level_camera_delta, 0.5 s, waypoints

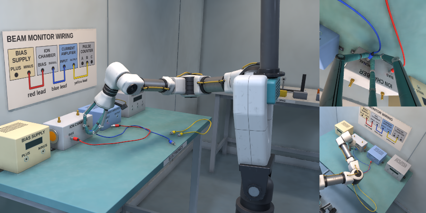R -277 483 1367, -42 89 18, -38 0 -93, 4, tips 0 -19 198, 1 2 198, -5 2 200. Base. Camera 525, 1 26 97, 100 -4 0

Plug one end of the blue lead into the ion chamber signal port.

R494498503500500501561t500537484i456474468m549473465 B500500500
